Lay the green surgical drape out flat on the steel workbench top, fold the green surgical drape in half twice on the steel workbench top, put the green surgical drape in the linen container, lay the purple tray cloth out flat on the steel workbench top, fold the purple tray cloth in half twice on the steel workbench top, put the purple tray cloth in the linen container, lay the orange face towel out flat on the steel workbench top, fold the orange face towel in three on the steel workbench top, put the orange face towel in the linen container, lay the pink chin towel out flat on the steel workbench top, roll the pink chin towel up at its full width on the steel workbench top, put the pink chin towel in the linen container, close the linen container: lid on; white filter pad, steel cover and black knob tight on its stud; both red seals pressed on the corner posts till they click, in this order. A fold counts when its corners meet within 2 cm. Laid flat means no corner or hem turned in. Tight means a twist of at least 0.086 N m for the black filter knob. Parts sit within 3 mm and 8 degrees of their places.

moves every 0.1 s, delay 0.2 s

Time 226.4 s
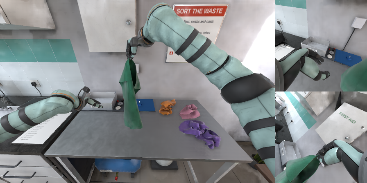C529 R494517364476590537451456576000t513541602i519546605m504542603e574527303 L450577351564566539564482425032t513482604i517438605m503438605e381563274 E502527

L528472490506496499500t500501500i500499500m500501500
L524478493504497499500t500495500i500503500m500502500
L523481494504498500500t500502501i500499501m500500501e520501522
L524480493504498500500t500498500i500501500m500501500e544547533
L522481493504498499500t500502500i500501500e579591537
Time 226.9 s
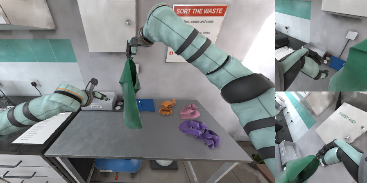C529 R494517364476590537451456576000t513541602i519546605m504542603e573527303 L463562347561560551570489429026t513479604i517440605m503441605e389559286 E502527

L517486496503497499500t500501500e605594526
L516489497503496499500e605565511
L517489497504496500500e575530503
L514491496503496500500t500499500e539508501
L507495496502498500500t500495499i500503499m500502499e513501501
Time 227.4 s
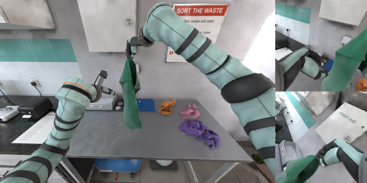C529 R494517364477590537451456576000t513541602i519546605m504542603e573527303 L473554345561556557572492431026t513480604i517442605m503441605e428592297 E502527

Lt500499500i501500500m500501500e500499501
Lt500494499i500503500m500502500
Lt501491498i500506499m500503499
L500498498t500502500i500499500m500499500
Lt500505501m500499500
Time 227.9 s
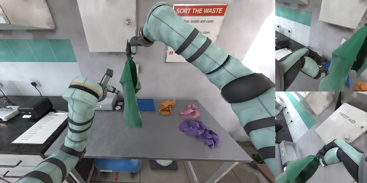C529 R494516364476590537451456576000t513541602i519546605m504542603e573527303 L476552345559554560574494433020t513476604i518443605m503443605e438594298 E502527

Li500496501m500498501
hold
hold
L499498497
hold
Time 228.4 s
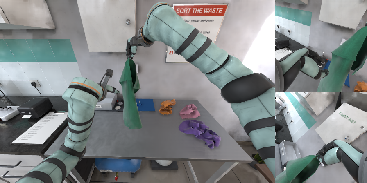C529 R494516364476590537451456576000t513541602i519546605m504542603e573527303 L476552345559554560574494433024t513479604i518442605m503442605e438594298 E502527

hold
hold
hold
hold
hold
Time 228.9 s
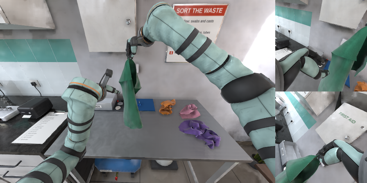C529 R494516364476590537451456576000t513541602i519546605m504542603e573527303 L476552345559554560574494433024t513479604i518442605m503442605e438595298 E502527

hold
hold
hold
hold
hold
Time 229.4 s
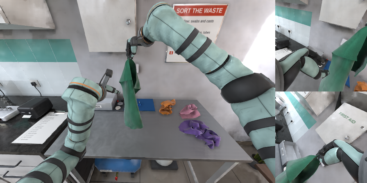C529 R494516364476590537451456576000t513541602i519546605m504542603e573527303 L476552345559554560574494433024t513479604i518442605m503442605e438595298 E502527

hold
hold
hold
hold
hold
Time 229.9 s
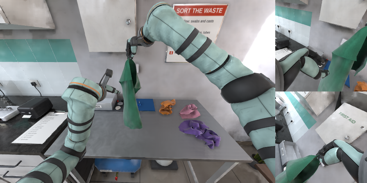C529 R494516364476590537451456576000t513541602i519546605m504542603e573527303 L476552345559554560574494433024t513479604i518442605m503442605e438595298 E502527

hold
hold
hold
hold
hold
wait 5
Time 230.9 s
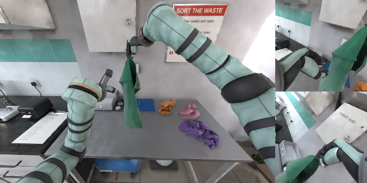C529 R494516364476590537451456576000t513541602i519546605m504542603e573527303 L476552345559554560574494433024t513479604i518442605m503442605e438595298 E502527

L504496495501501502500t500499500i500501500m500501500e495496501
L508493493503503504500t500496500i500502500
L512489491505506507500t500499500i500501500
L516488491507507510500
L518489494506505508500e502491506
L518491497505501503500e515497503
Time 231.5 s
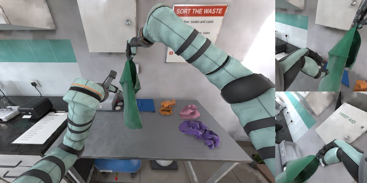C529 R494517364476590537451456576000t513541602i519546605m504542603e573527303 L481549342557556560569507428021t513477604i518444605m503443605e436591300 E502527

L519493500503495496500e528503500
L520494502502490491500e536505497
L519496504501488490500e533503496
L517497505501489490500e525501497
L514500507501493494500e512499499
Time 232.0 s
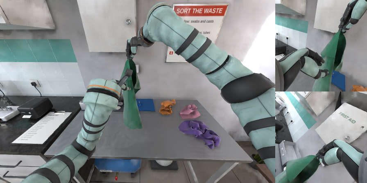C529 R494516364476590537451456576000t513541602i519546605m504542603e573527303 L490546344555550567575506434022t513478604i518443605m503443605e449591300 E502527

L511503510e501497501
L510506512500500499500e495498502
L508508513e492499502
L506507510
L504505506
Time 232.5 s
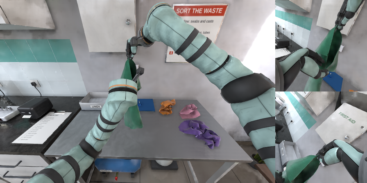C529 R494516364476590537452456576000t513541602i519546605m504542603e573527303 L497548350552546572581501441022t513478604i518443605m503443605e455591299 E502527

L502502502
hold
hold
hold
hold
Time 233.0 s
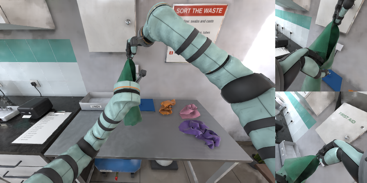C529 R494516364476590537452456576000t513541602i519546605m504542603e573527303 L499551353553546572581501441022t513478604i518443605m503443605e453591300 E502527

hold
hold
hold
hold
hold
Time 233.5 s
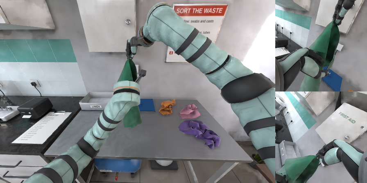C529 R494516364476590537452456576000t513541602i519546605m504542603e573527303 L499551353553546572581500441022t513478604i518443605m503443605e453591300 E502527

hold
hold
hold
hold
hold
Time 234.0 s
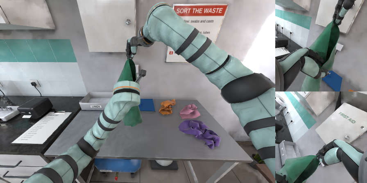C529 R494516364476590537451456576000t513541602i519546605m504542603e573527303 L499551353553546572581500441022t513478604i518443605m503443605e453591300 E502527

hold
hold
hold
hold
hold
